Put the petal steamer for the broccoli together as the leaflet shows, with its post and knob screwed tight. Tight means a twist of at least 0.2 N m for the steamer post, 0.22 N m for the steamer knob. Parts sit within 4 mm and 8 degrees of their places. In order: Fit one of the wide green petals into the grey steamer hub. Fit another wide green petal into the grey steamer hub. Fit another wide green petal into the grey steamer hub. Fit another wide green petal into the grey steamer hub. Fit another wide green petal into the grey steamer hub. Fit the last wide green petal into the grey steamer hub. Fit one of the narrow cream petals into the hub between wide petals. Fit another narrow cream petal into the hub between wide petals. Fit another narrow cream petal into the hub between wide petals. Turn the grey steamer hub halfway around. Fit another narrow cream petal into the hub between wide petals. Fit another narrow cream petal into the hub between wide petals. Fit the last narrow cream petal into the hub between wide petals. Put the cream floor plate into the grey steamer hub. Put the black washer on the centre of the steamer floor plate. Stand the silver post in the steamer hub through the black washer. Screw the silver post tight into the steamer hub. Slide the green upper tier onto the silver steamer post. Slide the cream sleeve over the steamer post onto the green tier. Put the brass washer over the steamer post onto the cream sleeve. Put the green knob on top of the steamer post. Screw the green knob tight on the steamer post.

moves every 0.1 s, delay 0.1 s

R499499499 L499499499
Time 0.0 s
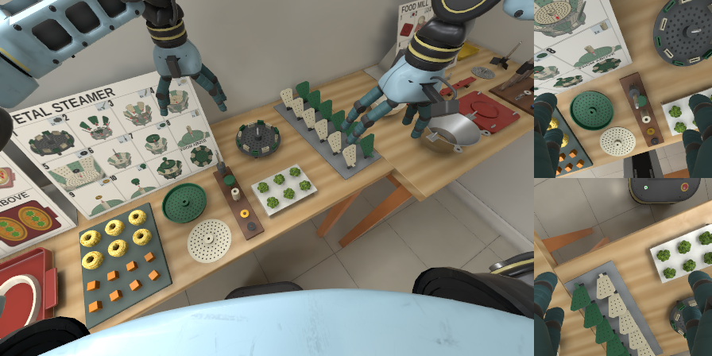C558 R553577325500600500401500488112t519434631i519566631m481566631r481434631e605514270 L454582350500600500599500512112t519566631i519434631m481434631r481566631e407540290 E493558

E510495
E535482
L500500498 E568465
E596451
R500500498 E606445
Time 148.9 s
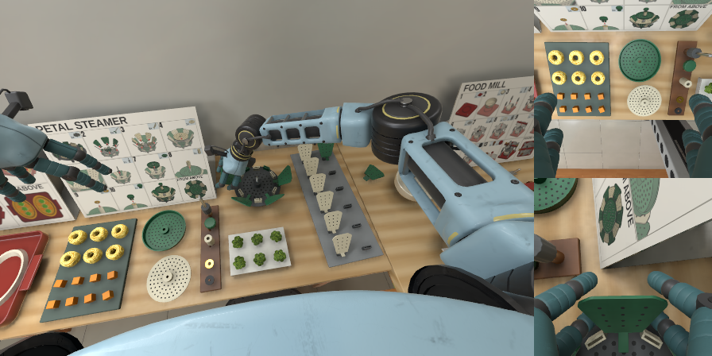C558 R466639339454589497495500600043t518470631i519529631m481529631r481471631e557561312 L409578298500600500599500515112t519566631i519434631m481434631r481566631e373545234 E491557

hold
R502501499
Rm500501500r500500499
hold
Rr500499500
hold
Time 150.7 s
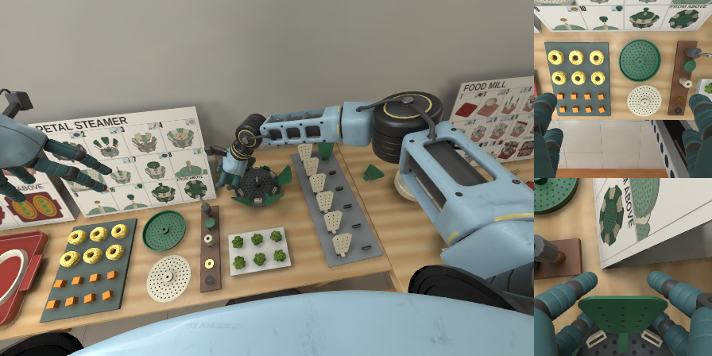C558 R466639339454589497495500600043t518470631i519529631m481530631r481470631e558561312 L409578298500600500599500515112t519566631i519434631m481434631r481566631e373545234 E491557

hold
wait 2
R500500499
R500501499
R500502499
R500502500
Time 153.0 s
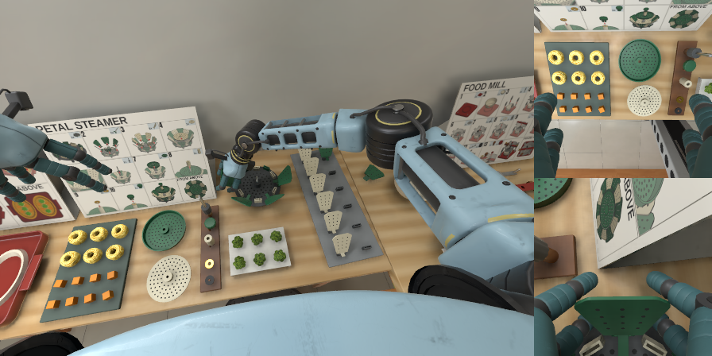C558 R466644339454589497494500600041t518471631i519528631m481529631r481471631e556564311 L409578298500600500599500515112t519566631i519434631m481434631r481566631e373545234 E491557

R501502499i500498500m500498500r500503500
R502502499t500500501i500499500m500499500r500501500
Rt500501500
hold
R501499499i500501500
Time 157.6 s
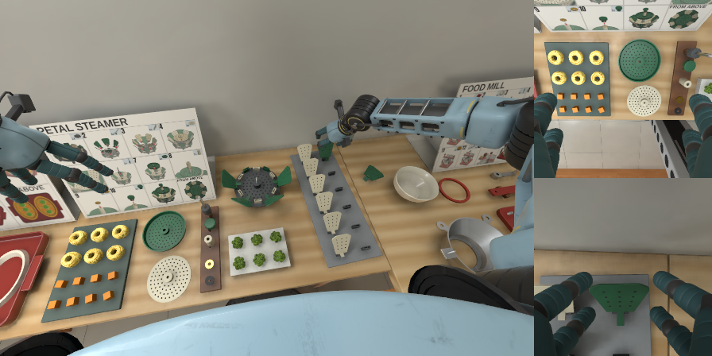C558 R556637377492590543598500519053t518466631i519534631m481534631r481465631e600551298 L409579298500600500599500515112t519566631i519434631m481434631r481566631e372545233 E491557

hold
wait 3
R499499499
hold
hold
hold
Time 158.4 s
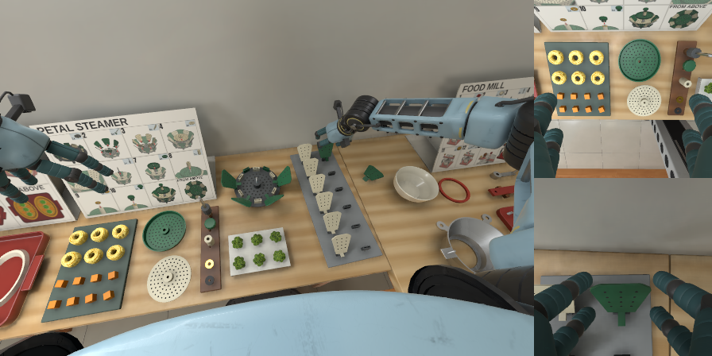C558 R555637377492590543598500519053t518466631i519534631m481534631r481465631e600551298 L409579298500600500599500515112t519566631i519434631m481434631r481566631e372545234 E491557

R500502499
R499505499
R498509500
R497512501500500501500
R497514502
R498515502
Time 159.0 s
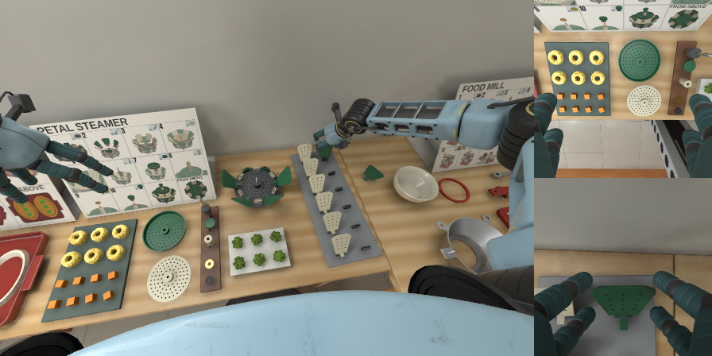C558 R555640377492590543598500519053t518466631i519534631m481534631r481465631e599552299 L409579298500600500599500515112t519566631i519434631m481434631r481566631e372545234 E491557

R498516502
R499516503
R499515503
R500512503
hold
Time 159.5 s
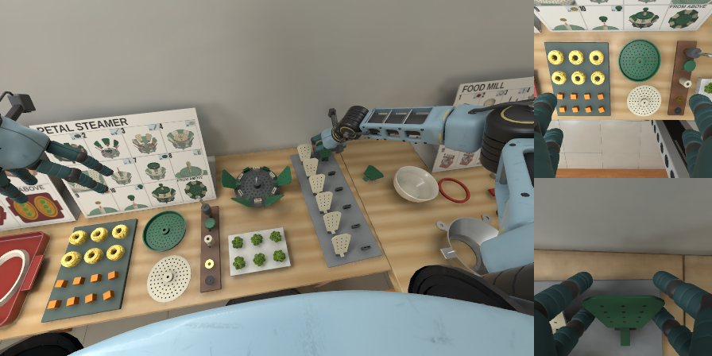C558 R554647379491590543598500519053t518466631i519534631m481534631r481465631e596556301 L409579298500600500599500515112t519566631i519434631m481434631r481566631e372545234 E491557

hold
hold
hold
R501499498t500501500i500498500m500498500r500502500
R502499497
hold
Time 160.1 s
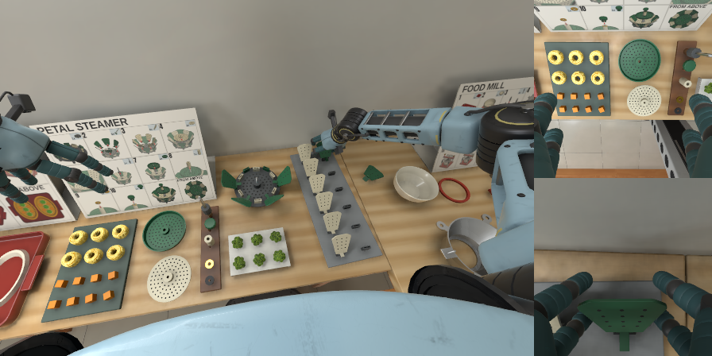C558 R554648379491590543598500519052t518466631i519534631m481534631r481466631e595557301 L409579298500600500599500515112t519566631i519434631m481434631r481566631e372545234 E491557

R502499497t500502500i500498500m500498500r500502500
Rt500504500i500496500m500496500r500504500
Rt500501500i500498500m500498500r500502500
R500498499t500503500i500498500m500497500r500503500
R500496499i500498500
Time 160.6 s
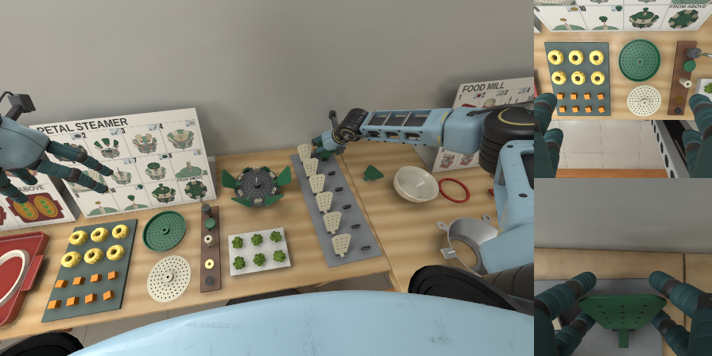C558 R555648378491590543598500519046t518469631i519531631m481531631r481469631e596556301 L409579298500600500599500515112t519566631i519434631m481434631r481566631e372545234 E491557

R500493499t500501500i500499500m500499500r500501500
R501491499t500501500m500499500r500501500
R501491499
R501491499r500502500
R500491498
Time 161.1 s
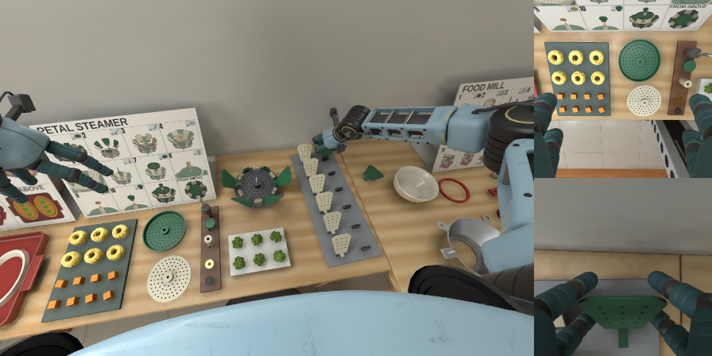C558 R555645378491590543598500519043t518470631i519530631m481530631r481470631e597555300 L409579298500600500599500515112t519566631i519434631m481434631r481566631e372545234 E491557

R500491498m500498500
R500493498
R500495499m500498499r500502499
R500497499
hold
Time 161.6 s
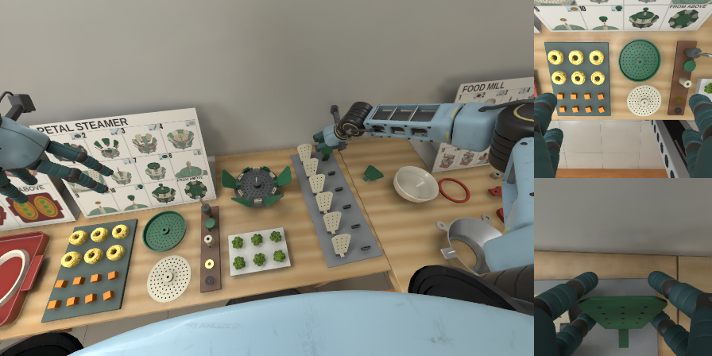C558 R555642378491590543598500519043t518471631i519530631m481530631r481470631e598554300 L409579298500600500599500515112t519566631i519434631m481434631r481566631e372545234 E491557

hold
R500499499m500498500
hold
hold
R500495499
R500490499e500494501
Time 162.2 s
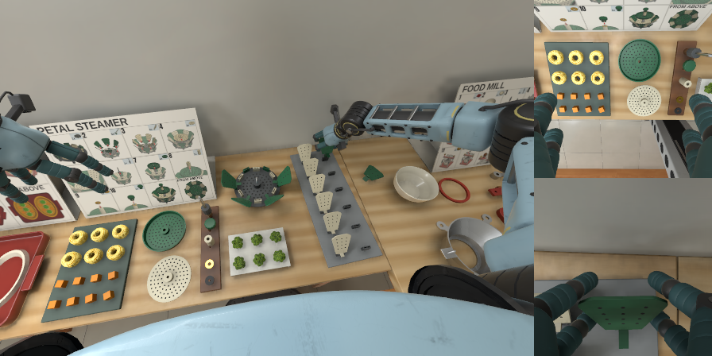C558 R555642378491590543598500519043t518471631i519530631m481530631r481470631e598554300 L409579298500600500599500515112t519566631i519434631m481434631r481566631e372545234 E491557

R500483499e502490499
R500477499m500497500r500502500
R500469499
R499464499
R495461499500498500500
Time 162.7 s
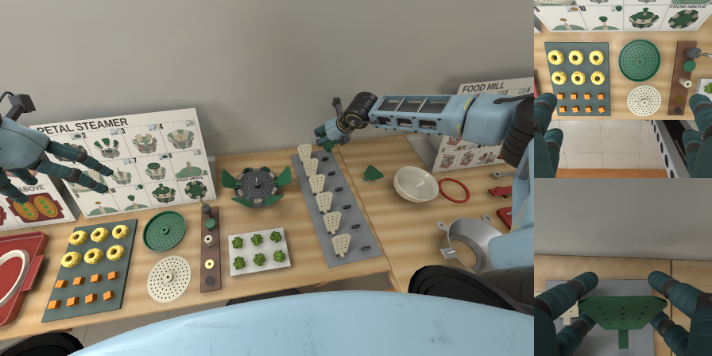C558 R554634378491590543598500519043t518471631i519530631m481529631r481470631e599550299 L409579298500600500599500515112t519566631i519434631m481434631r481566631e372545234 E491557

R488463497500496500500
R478473492499495500500
R469483488499494500500
R463493485499493500500
R460497485500493500500e486495510
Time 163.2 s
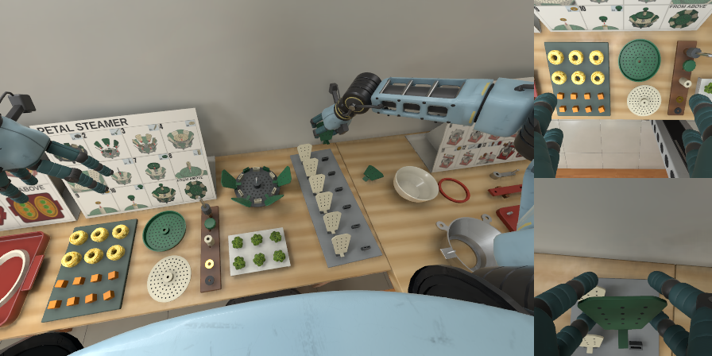C558 R547622376489590542597500524043t518471631i519530631m481529631r481470631e600546298 L409579298500600500599500515112t519566631i519434631m481434631r481566631e372545234 E491557

R460500485500494500500r500503500
R460501485500494500500m500498500
R460501486500494500500
R460500487500494500500
R460499488500494500500
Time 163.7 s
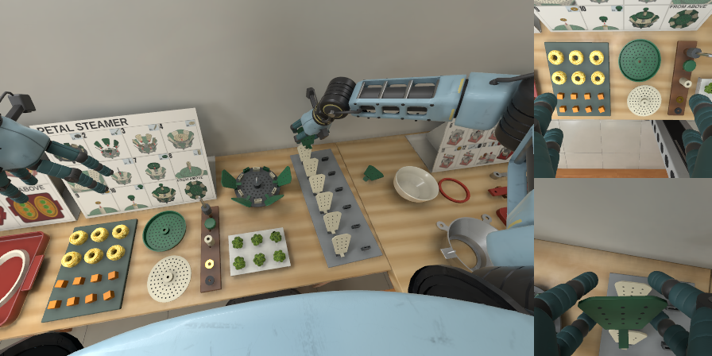C558 R530623371486590541594500533043t518471631i519530631m481530631r481471631e595544302 L409579298500600500599500515112t519566631i519434631m481434631r481566631e372545234 E491557

R460499489500494500500
R460499490500494500500
R459499491500494500500m500498499e473499512
R459500490500495500500e470499512
R459501490500495500500
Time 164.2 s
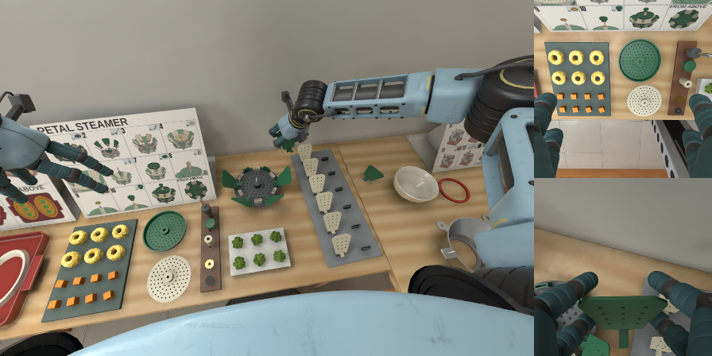C558 R512622367483590539591499541043t518471631i519530631m481530631r481471631e583544308 L409579298500600500599500515112t519566631i519434631m481434631r481566631e372545234 E491557

R459501491500495501500
R459499492500494501500
R459499493500494501500
R460498494500495500500
R461498495500495500500
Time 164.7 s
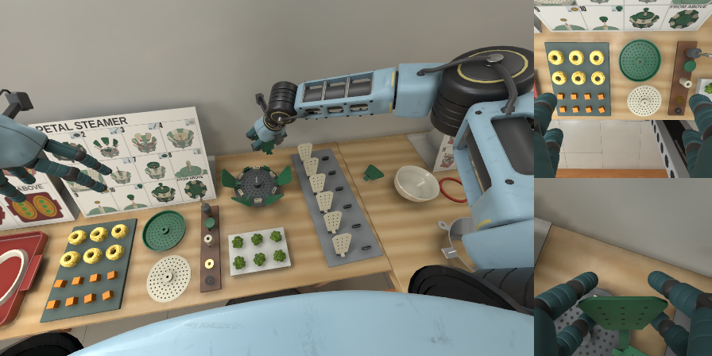C558 R495622364480590538588500548043t518471631i519530631m481530631r481471631e571545312 L409578298500600500599500515112t519566631i519434631m481434631r481566631e373545234 E491557

R461499495500495500500
R462503495500495500500r500502500
R464509496500495501500
R475519497
R488530497m500497501
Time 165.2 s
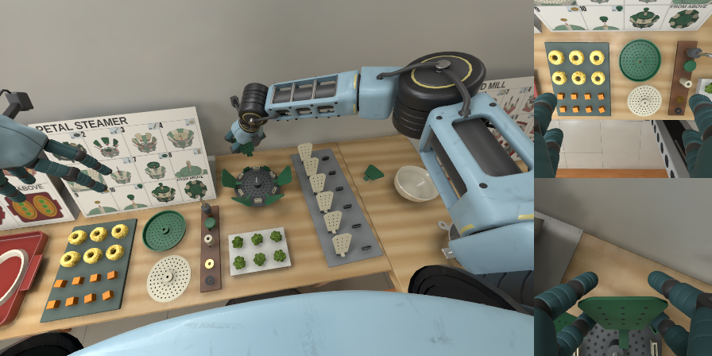C558 R481623363478591536585500553043t518471631i519530631m481530631r481471631e560547313 L409578298500600500599500515112t519566631i519434631m481434631r481566631e373545234 E491557

R498534497
R502532498r500502499
R501525499
R500519500m500498499
R500512499
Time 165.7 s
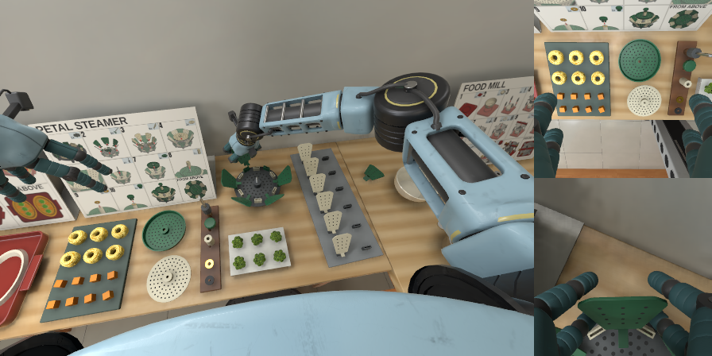C558 R478636362477591536584500554043t518471631i519530631m481529632r481471631e555554313 L409578298500600500599500515112t519566631i519434631m481434631r481566631e373545234 E491557

hold
hold
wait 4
R502499499
hold
hold
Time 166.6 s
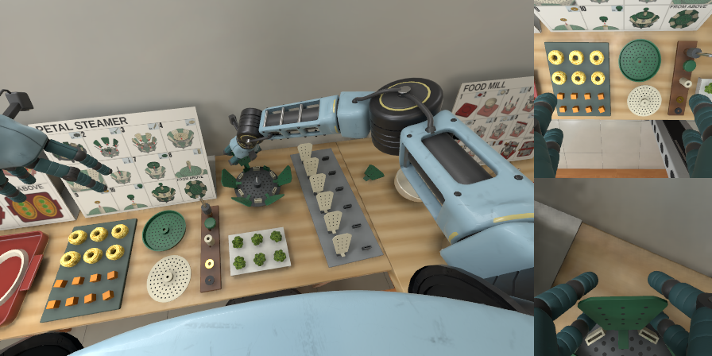C558 R478638362477590536584500554043t518471631i519530631m481529631r481471631e555556313 L409578298500600500599500515112t519566631i519434631m481434631r481566631e373545234 E491557

Rr500501500
Rm500498499
hold
hold
hold
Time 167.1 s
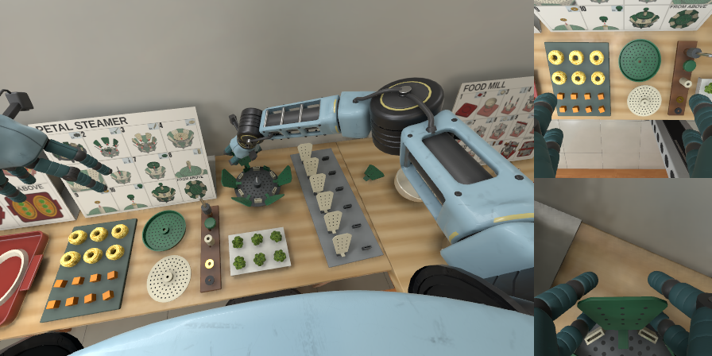C558 R479638362477590536584500554043t518471631i519530631m481529631r481470631e555556313 L409578298500600500599500515112t519566631i519434631m481434631r481566631e373545234 E491557

R500501498
R499502497m500499500r500502500
hold
hold
hold
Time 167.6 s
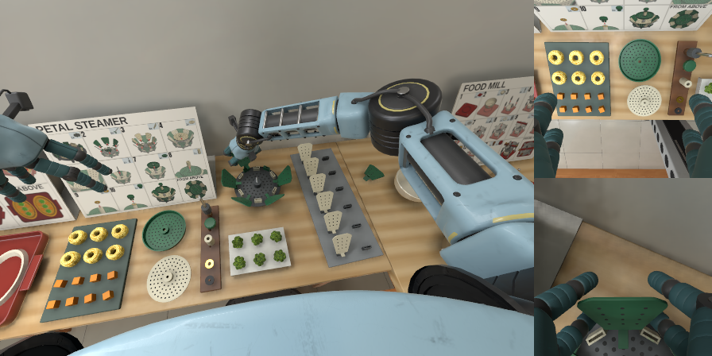C558 R478639362477590536584500554043t518471631i519530631m481529631r481470631e554556313 L409578298500600500599500515112t519566631i519434631m481434631r481566631e373545234 E491557

hold
R500501499
R500502499
R500503498
Rm500499501
R501502499
R501502499
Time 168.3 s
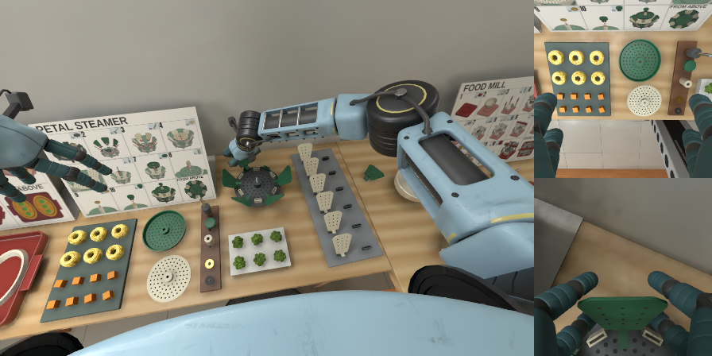C558 R478640362477590536584500554043t518471631i519530631m481530631r481471631e554557313 L409578298500600500599500515112t519566631i519434631m481434631r481566631e373545234 E491557

Rm500498500
hold
hold
R501502499
R502504499m500498499
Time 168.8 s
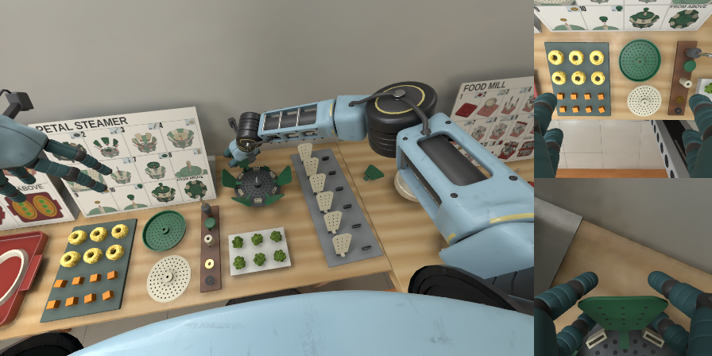C558 R478640362477590536584500554043t518471631i519530631m481530632r481471631e554557312 L409578298500600500599500515112t519566631i519434631m481434631r481566631e373545234 E491557

R502506499
R502506499e496501499
R502506499
R502506499i500499500
R502506499t500502500i500498500m500498500r500502500
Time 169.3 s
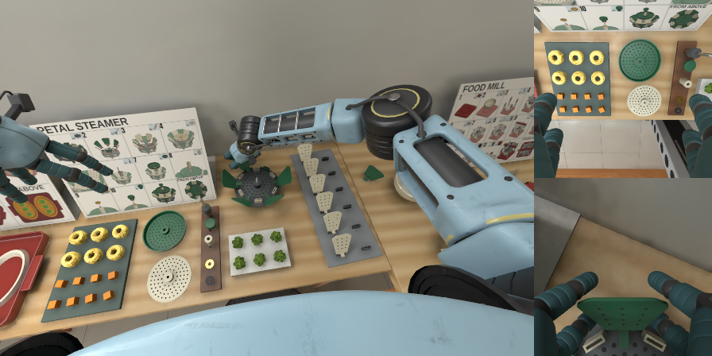C558 R478644362477590536584500554043t518471631i519530631m481529631r481471631e553559312 L409579298500600500599500515112t519566631i519434631m481434631r481566631e373545234 E491557

R501505499
R501504499
R501503498t500501500i500498500m500498500r500502500
Rt500501500i500498500m500498500r500502500
R501501498t500502500
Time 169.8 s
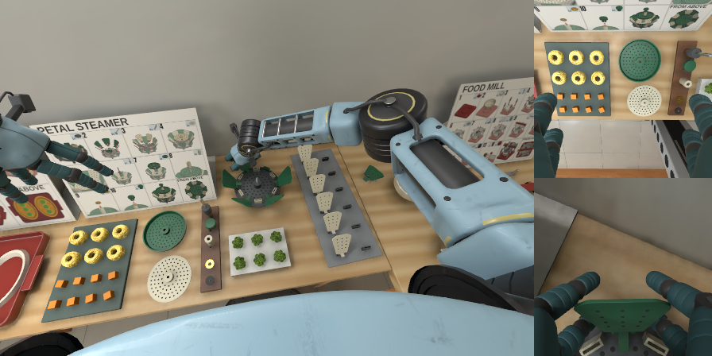C558 R478646362477590536584500554039t518473631i519527631m481527631r481473631e552560312 L409579298500600500599500515112t519566631i519434631m481434631r481566631e373545234 E491557

Ri500498500m500498500r500502500
hold
hold
Rt500501500i500498500m500498500r500502500
hold
Rr500501500
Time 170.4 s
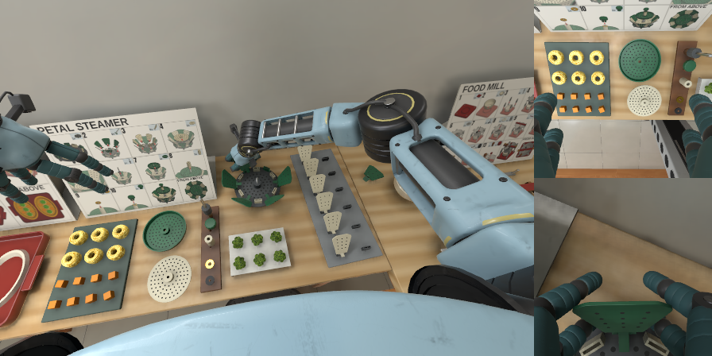C558 R478646362477590536584500554034t518475631i519525631m481526631r481475631e552560312 L409579298500600500599500515112t519566631i519434631m481434631r481566631e373545234 E491557

Rt500499500i500501500m500500499r500499500
Rt500494500i500506500m500505500r500495500
Rt500489500i500512500m500511500r500489500
Rt500489500i500512500m500512500r500488500
Rt500492500m500509500r500491500
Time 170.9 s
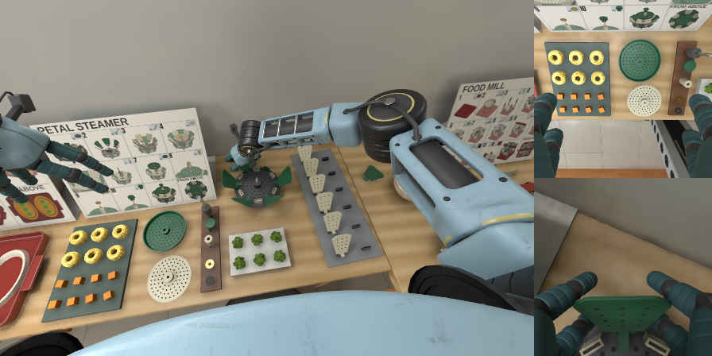C558 R478646362477590536584500554051t518466631i519533631m481533631r481467631e552560312 L409579298500600500599500515112t519566631i519434631m481434631r481566631e373545234 E491557

hold
hold
hold
R501493499
R502483499
R502469499
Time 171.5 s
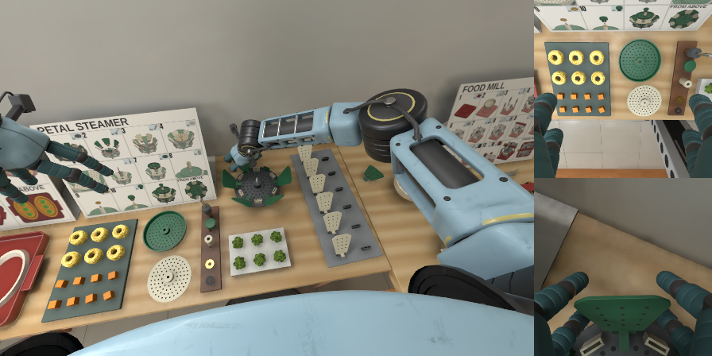C558 R478645362477590536584500554059t518462631i519537631m481538631r481462631e552560312 L409579298500600500599500515112t519566631i519434631m481434631r481566631e373545234 E491557

R502455499500501500500
R506454497499505500500
R512463495497512500500
R520478494495518501500
R526490494493522501500
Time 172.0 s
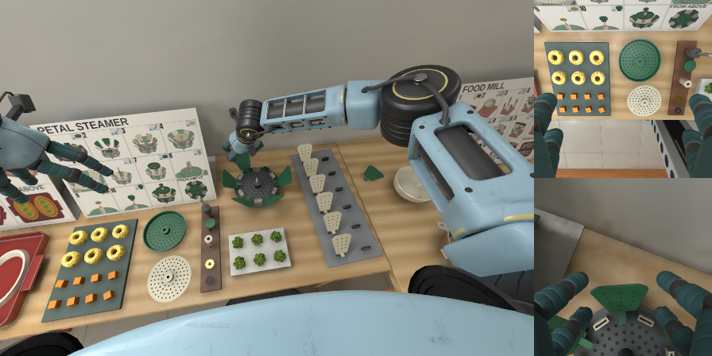C558 R480630361479591536588501548059t518462631i519537631m481538631r481462631e557551313 L409579298500600500599500515112t519566631i519434631m481434631r481566631e373545234 E491557

R529496495493524502500
R531499494493524502500
R531500494494524503500
R532500495494524503500
R532499495495524503500
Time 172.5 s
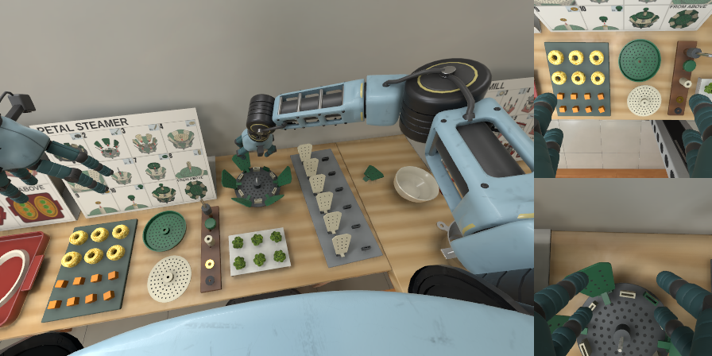C558 R492629359487593534598507516059t518462631i519537631m481538631r481462631e564549313 L409579298500600500599500515112t519566631i519434631m481434631r481566631e373545234 E491557

R533499494495524503500e519496497
R533499494495524504500e521495496
R533499494495523505500
R533500495495523505500
R532500495496523505500
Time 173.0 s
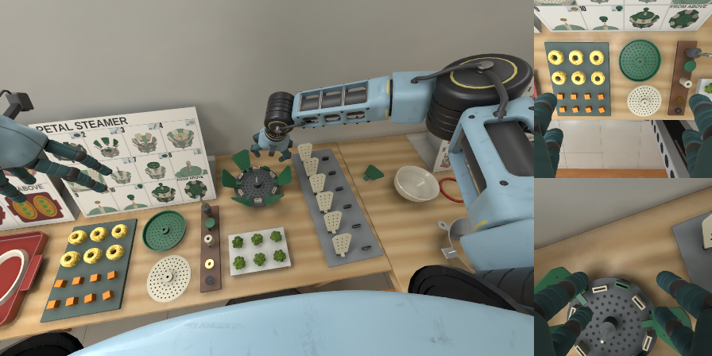C558 R506628356493595530597514479059t518462631i519537631m481538631r481462631e575546311 L409578298500600500599500515112t519566631i519434631m481434631r481566631e373545234 E491557

R532501495496524505500
R533502496497524505500
R534502496497524506500
R535502495498523506500
R535501494498523506500
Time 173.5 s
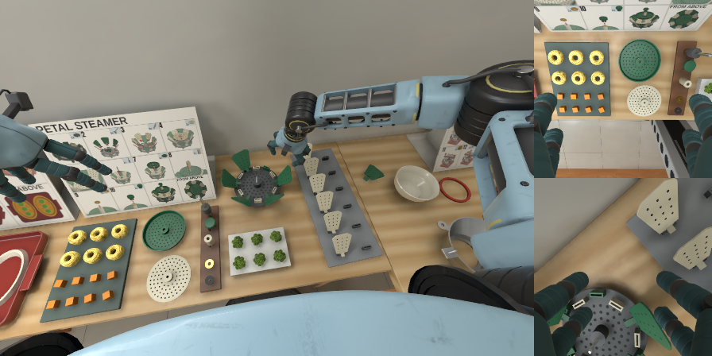C558 R518628355495596528585519451059t518462631i519537631m481538631r481462631e584547308 L409578298500600500599500515112t519566631i519434631m481434631r481566631e373545234 E491557

R533501492498524506500
R532500492499524506500t500512500i500488500m500488500r500512500
R531500492500524506500
R531500493500523507500t500512500i500488500m500488500r500512500
R531500494500523507500t500513500i500487500m500488500r500513500e522500484
